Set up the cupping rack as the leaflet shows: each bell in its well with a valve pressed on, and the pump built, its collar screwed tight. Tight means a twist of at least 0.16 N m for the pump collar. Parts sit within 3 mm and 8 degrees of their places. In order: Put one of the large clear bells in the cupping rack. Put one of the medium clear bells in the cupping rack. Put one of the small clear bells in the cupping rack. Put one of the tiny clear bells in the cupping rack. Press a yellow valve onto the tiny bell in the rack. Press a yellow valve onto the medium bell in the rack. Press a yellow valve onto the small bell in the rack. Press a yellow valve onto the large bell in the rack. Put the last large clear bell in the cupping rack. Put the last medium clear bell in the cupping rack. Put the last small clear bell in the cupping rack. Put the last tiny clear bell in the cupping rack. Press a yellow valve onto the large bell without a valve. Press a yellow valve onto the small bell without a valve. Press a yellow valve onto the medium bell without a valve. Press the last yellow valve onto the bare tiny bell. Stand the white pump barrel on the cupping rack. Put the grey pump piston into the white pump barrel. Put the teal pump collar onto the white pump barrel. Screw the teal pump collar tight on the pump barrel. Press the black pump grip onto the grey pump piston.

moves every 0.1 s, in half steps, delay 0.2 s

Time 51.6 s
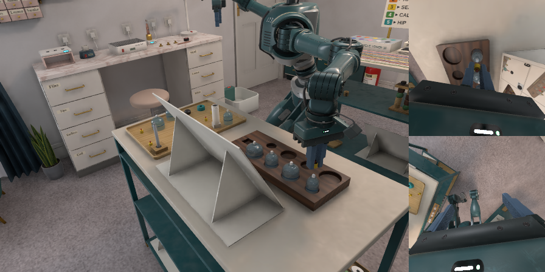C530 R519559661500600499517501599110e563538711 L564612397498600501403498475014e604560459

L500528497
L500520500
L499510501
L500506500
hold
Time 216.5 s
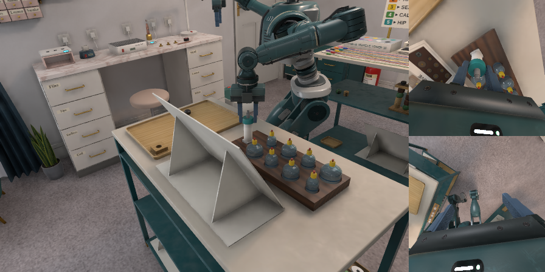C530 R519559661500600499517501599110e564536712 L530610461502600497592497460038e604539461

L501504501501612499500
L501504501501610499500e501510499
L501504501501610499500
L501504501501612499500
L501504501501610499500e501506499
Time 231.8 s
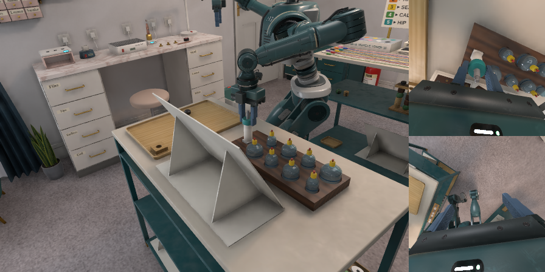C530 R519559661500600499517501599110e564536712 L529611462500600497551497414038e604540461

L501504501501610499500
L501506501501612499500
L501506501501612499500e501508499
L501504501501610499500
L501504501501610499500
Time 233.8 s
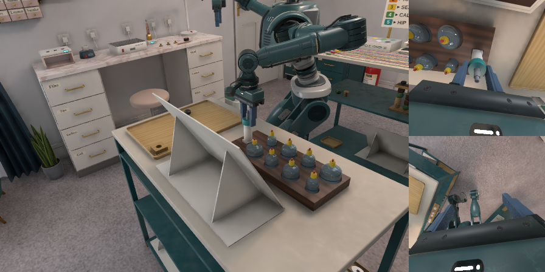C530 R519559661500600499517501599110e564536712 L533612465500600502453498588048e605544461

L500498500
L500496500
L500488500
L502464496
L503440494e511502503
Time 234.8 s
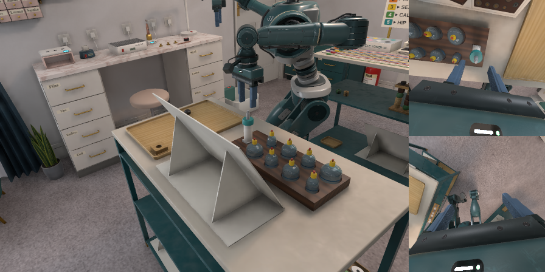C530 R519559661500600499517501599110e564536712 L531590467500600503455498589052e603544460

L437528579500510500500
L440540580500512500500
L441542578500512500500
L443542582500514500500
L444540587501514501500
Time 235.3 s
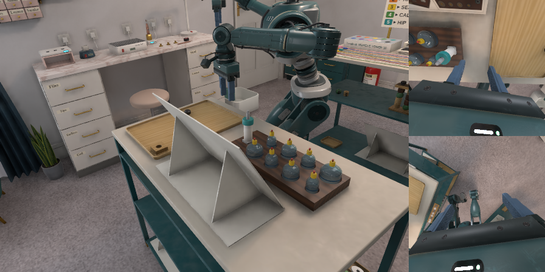C530 R519559661500600499517501599110e564536712 L514597488501600502464498593052e580550457

L442538588501514501500
L440538585500514500500
L439538581500514500500
L440538580501514501500
L444538578501514501500
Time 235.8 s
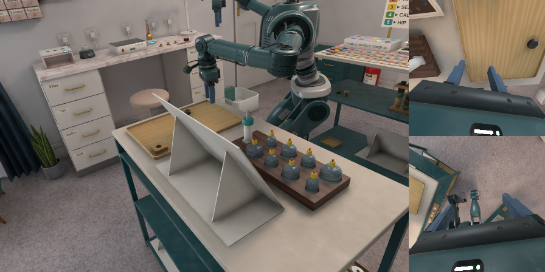C530 R519559661500600499517501599110e564536712 L498607512502600502477498597052e552563463

L447540578501514501500e426530549
L446538577500512500500
L444536578499512501500
L443538582500510503500
L443538580501510501500
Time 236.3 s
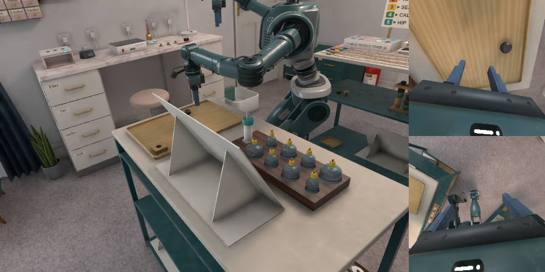C530 R519559661500600499517501599110e564537712 L483618533502600502489498599052e531573478

L456540559
L473540536501504501500
L488528514
hold
L500500500
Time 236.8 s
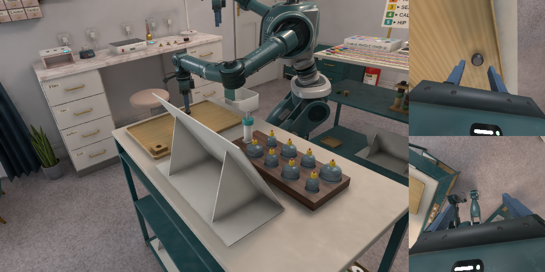C530 R519559661500600499517501599110e564537712 L473628547502600502495498600052e521578491

hold
L500502500
L499520499
L499536499
L500538500
L500530500
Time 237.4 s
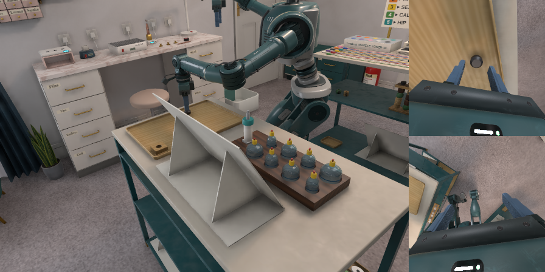C530 R519559661500600499517501599110e564537712 L473631547502600503495498600052e522580491

L500518500
L500506500
hold
hold
L500498500500500500468
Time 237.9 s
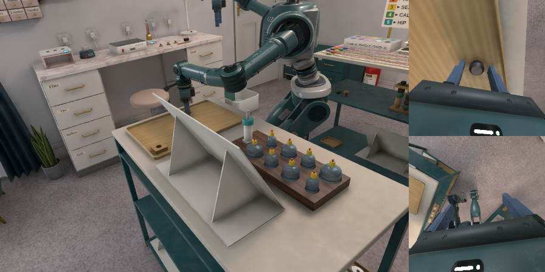C530 R519559661500600499517501599110e564537712 L473636547502600503495497600052e522581492

hold
L500500500
hold
hold
hold
hold
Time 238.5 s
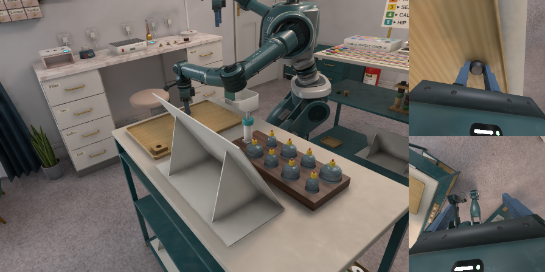C530 R519559661500600499517501599110e564537712 L473636547502600503495497600031e522581492

hold
L506472489
L515446475500498500500
L530440453500492500500
L548450434499488499500
L556454425500484500500
L558458425500484500500
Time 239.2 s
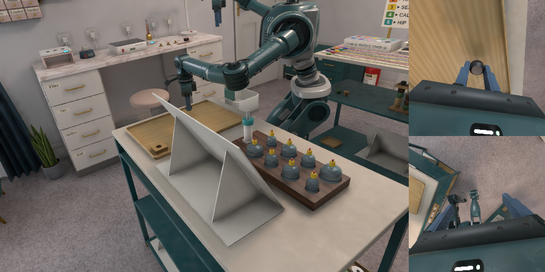C530 R519559661500600499517501599110e564537712 L478626539501600503491498600031e528576482

L559460422500482497500
L557462418500482497500
L556460413499480499500
L556454413500480500500
L557452415501480499500
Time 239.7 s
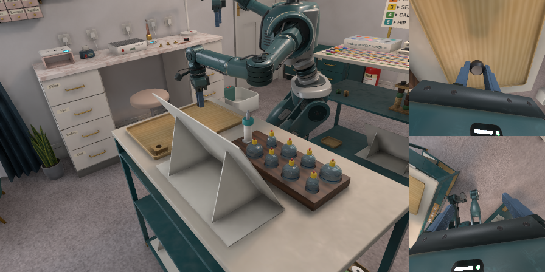C530 R519559661500600499517501599110e564537712 L493614518501600503475498597031e549566465

L556452416500480497500
L554454417499480499500
L553454419500480500500
L554454420500480500500
L557456420499482499500
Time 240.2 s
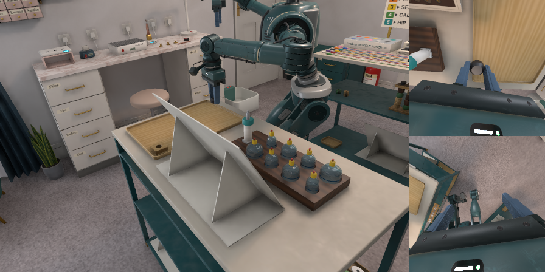C530 R519559661500600499517501599110e564537712 L509602495500600503457498590031e575553457

L560458420499482499500
L561458422500484500500
L558462425500484500500
L550468430499486499500e558490512
L535496449499492499500
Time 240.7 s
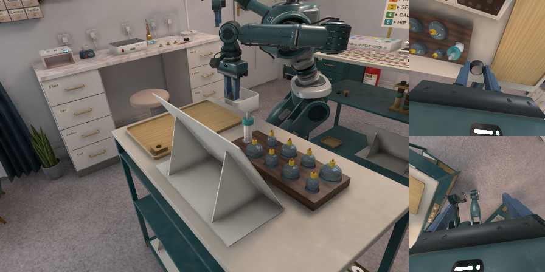C530 R519559661500600499517501599110e564537712 L526589472499600503441497581031e599544459

L520524471
L508522488
hold
hold
L507508505
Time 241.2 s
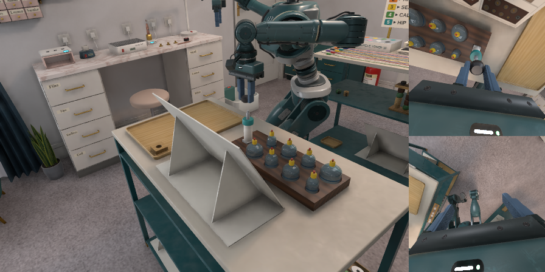C530 R519559661500600499517501599110e564536712 L531590464500600503438498578031e604543461

L511514506
L510518505
L504520502
L501522499
L501520499
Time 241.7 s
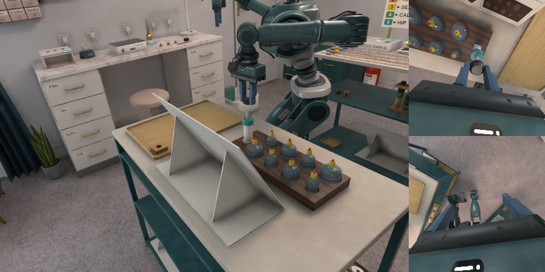C530 R519559661500600499517501599110e564536712 L533593465500600502438498578031e607543461

L500520500
L500520500
hold
hold
L500500500
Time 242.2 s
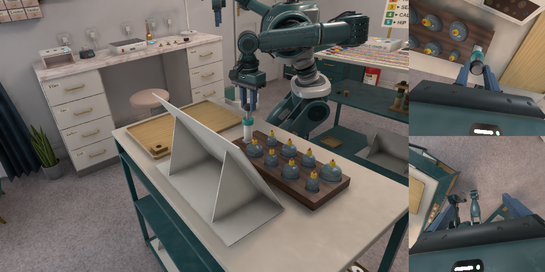C530 R519559661500600499517501599110e564536712 L533599465500600502438498578031e607543461

hold
L500502500
L500508500
L499514499
L499516499
L500516497
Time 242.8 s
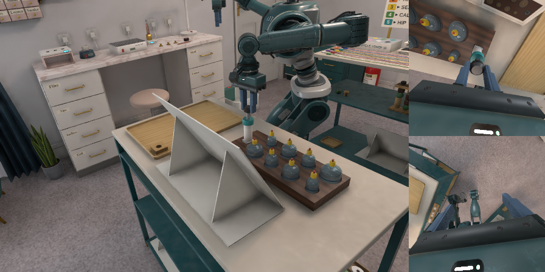C530 R519559661500600499517501599110e564536712 L533600465500600502438498578031e607543461

L500516497
hold
L500510500
L500504500
hold
L501504499
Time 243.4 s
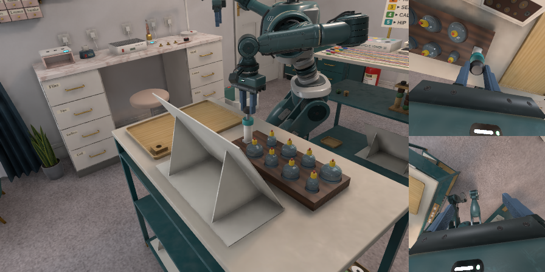C530 R519559661500600499517501599110e564536712 L533601465499600502438498578031e606543461

hold
hold
L500504500501500499526
hold
hold
L501500499
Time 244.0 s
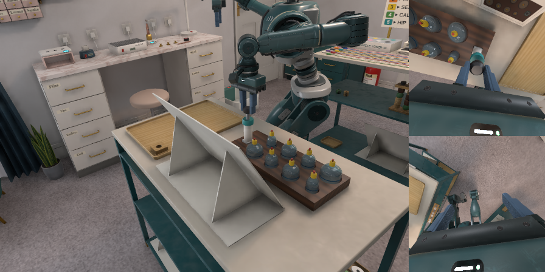C530 R519559661500600499517501599110e564536712 L533601465500600503438497578037e606543461

hold
hold
hold
L499496501
L499490501
L500474500e500504500
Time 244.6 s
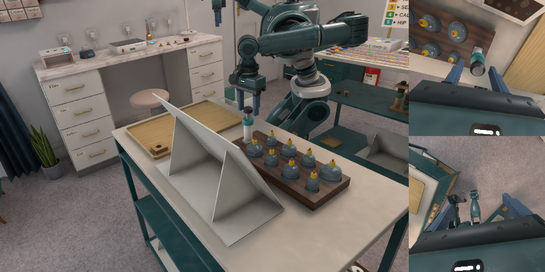C530 R519559661500600499517501599110e564536712 L533601464500600503438498578057e606543461

L501454499e503504500
L504436504e503502500
L509426513
L520436531
L529452544e521484511
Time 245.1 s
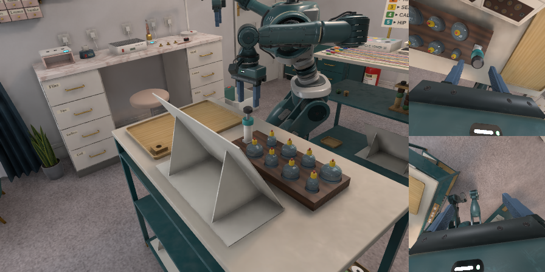C530 R519559661500600499517501599110e564536712 L534589465500600503438497578057e607543462

L528468542e522472515
L521482532e519478512
L513492518
hold
hold
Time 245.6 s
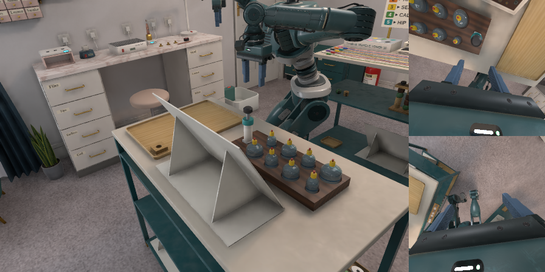C530 R519559661500600499517501599110e564536712 L540579475500600503438498578057e612538464

hold
hold
hold
hold
hold
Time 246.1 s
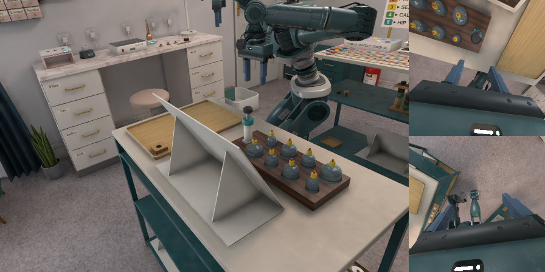C530 R519559661500600499517501599110e564536712 L540579475500600503438498578057e612539464

hold
hold
hold
hold
hold
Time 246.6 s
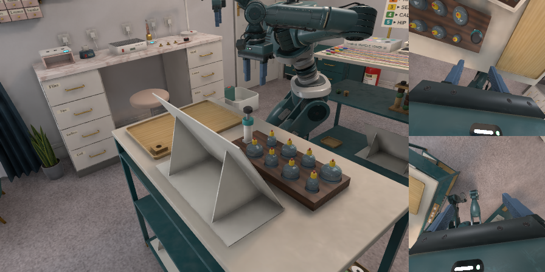C530 R519559661500600499517501599110e564536712 L540579475500600503438498578057e612539464

done
